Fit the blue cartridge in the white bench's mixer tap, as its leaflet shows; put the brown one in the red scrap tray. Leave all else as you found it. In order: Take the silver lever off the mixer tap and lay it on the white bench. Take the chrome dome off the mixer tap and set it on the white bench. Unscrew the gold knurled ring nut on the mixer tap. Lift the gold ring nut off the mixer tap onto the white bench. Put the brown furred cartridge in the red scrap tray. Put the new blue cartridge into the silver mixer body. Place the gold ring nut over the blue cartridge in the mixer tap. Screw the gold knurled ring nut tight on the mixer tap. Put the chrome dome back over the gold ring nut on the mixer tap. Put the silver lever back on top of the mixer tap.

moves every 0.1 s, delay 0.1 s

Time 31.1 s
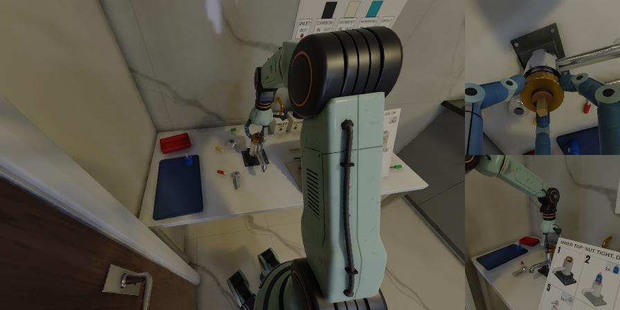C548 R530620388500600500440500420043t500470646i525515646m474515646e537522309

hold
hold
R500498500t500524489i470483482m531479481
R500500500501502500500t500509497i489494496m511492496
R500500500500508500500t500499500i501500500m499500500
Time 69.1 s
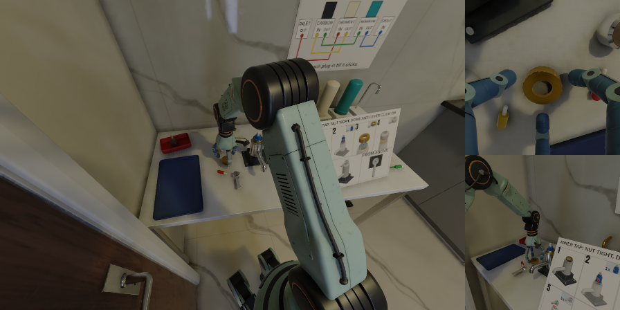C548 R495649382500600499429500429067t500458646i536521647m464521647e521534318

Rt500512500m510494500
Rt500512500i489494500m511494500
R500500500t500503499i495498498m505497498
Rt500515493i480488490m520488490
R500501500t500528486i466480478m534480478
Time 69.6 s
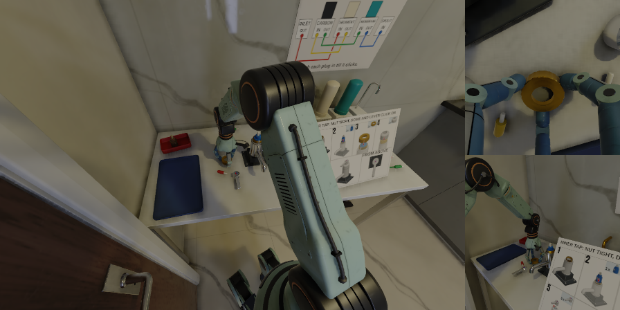C548 R495651382500600500429500429046t500469647i527516647m473516648e521535319

Rt500534482i461477472m540477471
Ri462478473m539477472
hold
R500498500t500532483m538475473
R500494500
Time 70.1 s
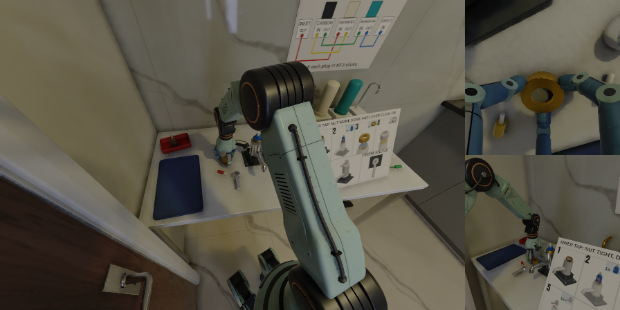C548 R495652382500600500429500429043t500471646i526514645m475516646e521535319

R500484500
R500477500
R500483499
R500494499
hold
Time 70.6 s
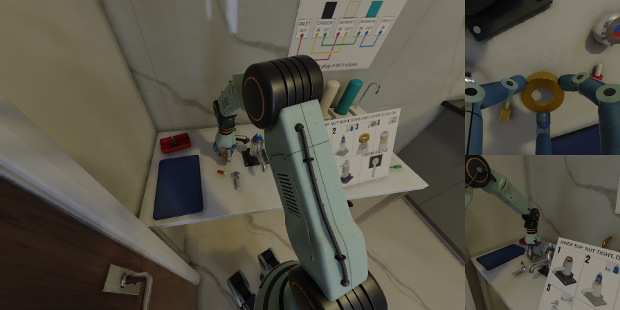C548 R495644382500600500429500429043t500471645i526514645m475516646e522532317

R500500501
R501498500i461479473m537474472
R504490501502499501500
R509479501504497502500
R518467501511495503500
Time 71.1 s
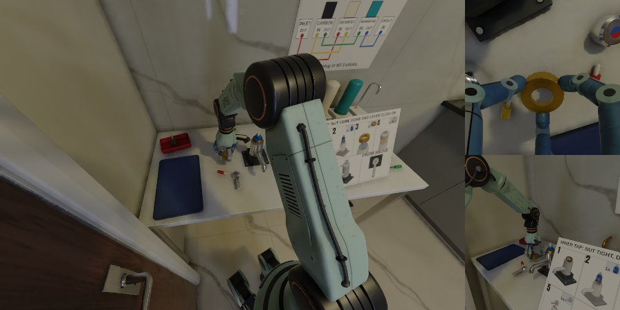C548 R496642382499600501430500429043t500470645i525515645m474515646e523530315

R525458502518492504500i463478474m539476472
R529453502520490504500
R531453503517489501500
R532454504506488497500
R534457507493488493500
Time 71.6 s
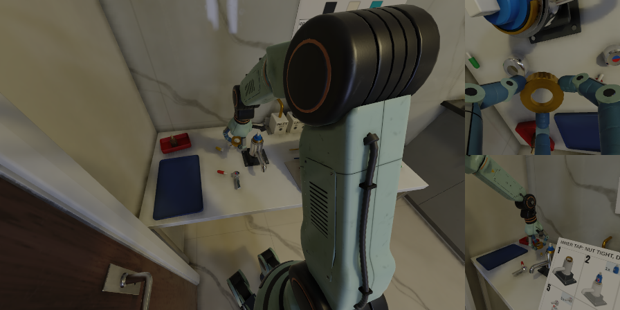C548 R509620385491595528441518421043t500470645i525515645m474515646e534515296

R537463509484489491500
R539471510480490492500
R531493507483493495500
R518517504489496497500
R507523501495498498500
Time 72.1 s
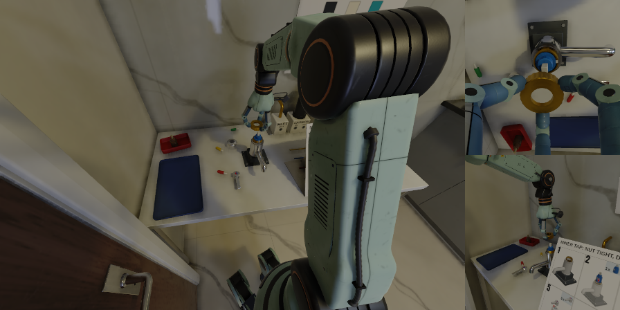C548 R528604388498600504460503409043t500470645i525515645m474515646e538517302

R502520500
R500518500
R500516500
R500516500
R500515500
